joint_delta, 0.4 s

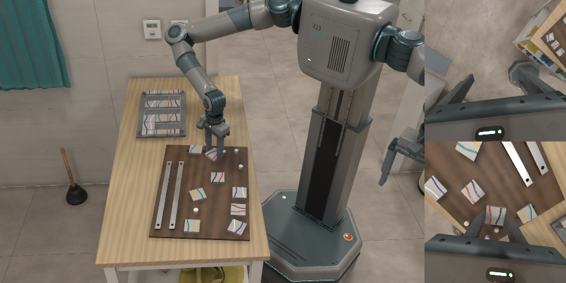R joints 59 55 -97 122 -124 74 -101, 421 -272 72, 0 0 -100, -9 -100 0, 54. L joints 86 67 -61 100 93 -115 33, 539 489 476, 0 0 -100, 0 -100 0, 128. Torso joints 894. Base. Camera 1397 626 1262, -56 -52 -65, -68 73 0

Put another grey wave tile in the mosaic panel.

R461615545492521455756492 L500500500499499500499500 B500500500
